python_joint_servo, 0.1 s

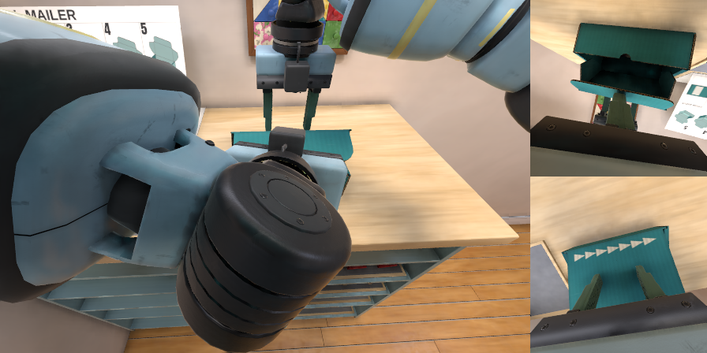R joints 142 16 -86 75 104 -102 63, 568 -63 974, 0 0 -100, -2 -100 0, 60. L joints 153 9 -98 129 -134 91 112, 466 -53 991, 88 -24 -40, 26 96 0, 0. Torso joints 279. Base. Head -3 46. Camera 233 -4 1180, 70 -4 -72, -5 -100 0
right.servo_j([2.472, 0.271, -1.499, 1.309, 1.808, -1.781, 1.091])
right.gripper.move(0.060)
left.servo_j([2.667, 0.156, -1.705, 2.260, -2.342, 1.587, 1.946])
left.gripper.move(0.000)
torso.move(0.279)
base.move(0.000, 0.000, 0.000)
head.move(-0.051, 0.800)

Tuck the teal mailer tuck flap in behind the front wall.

right.servo_j([2.471, 0.273, -1.499, 1.313, 1.808, -1.779, 1.098])
left.servo_j([2.665, 0.155, -1.707, 2.260, -2.345, 1.586, 1.947])
